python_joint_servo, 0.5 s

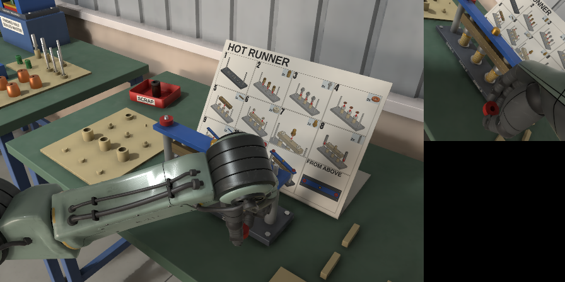R joints 11 0 110 35 -96 -65, 484 50 91, 1 0 -100, 46 89 0, 24, tips 20 34 149, 30 78 150, 8 77 150, -13 51 67. Torso joints 752. Base. Camera 341 -407 597, 16 81 -56, 98 -20 -1
arm.servo_j([0.185, -0.005, 1.925, 0.618, -1.674, -1.137])
arm.gripper.move(0.024)
arm.move_thumb(0.020, 0.034, 0.149)
arm.move_index(0.030, 0.078, 0.150)
arm.move_middle(0.008, 0.077, 0.150)
arm.move_ring(-0.013, 0.051, 0.067)
torso.move(0.752)
base.move(0.000, 0.000, 0.000)

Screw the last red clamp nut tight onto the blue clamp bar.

arm.servo_j([0.128, 0.189, 2.002, 0.692, -1.955, -1.037])
arm.gripper.move(0.009)
arm.move_thumb(0.020, 0.043, 0.147)
arm.move_index(0.030, 0.073, 0.149)
arm.move_middle(0.008, 0.073, 0.149)
